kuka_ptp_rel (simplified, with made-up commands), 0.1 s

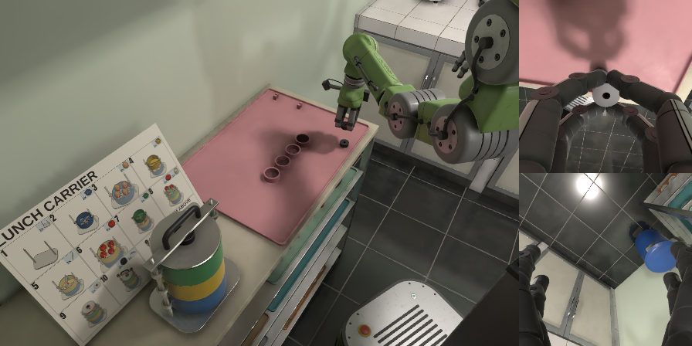R joints 32 -24 76 59 123 144 26, 409 -399 200, 0 1 -100, 42 91 0, 126, tips 18 -74 147, 18 74 147, -18 74 147, -18 -74 147. L joints -21 3 47 42 143 113 -73, 523 28 86, 1 -1 -100, 55 -84 1, 0, tips 19 8 145, 18 -7 145, -18 -8 145, -18 8 145. Torso joints 840. Base. Camera -148 760 859, 59 -37 -72, -53 -85 0

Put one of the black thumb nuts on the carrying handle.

R: PTP_REL {A1 0.00, A2 0.08, A3 -0.05, A4 -0.06, A5 0.01, A6 -0.02, A7 0.02}
L: PTP_REL {A1 2.43, A2 -4.15, A3 3.01, A4 2.82, A5 -1.03, A6 2.30, A7 -0.67}
